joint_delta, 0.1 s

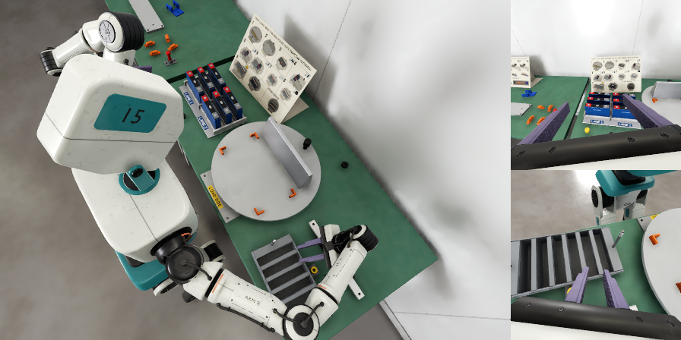R joints 86 65 -91 78 -69 106 -134, 385 -396 86, -43 26 -87, 51 86 1, 35. L joints 146 3 71 140 83 107 -136, 266 475 339, 90 5 -43, 9 -99 8, 128. Torso joints 320. Base. Camera 106 -384 1096, 30 31 -90, 81 -59 6

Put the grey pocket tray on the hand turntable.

R491550497565467519424500 B500500500
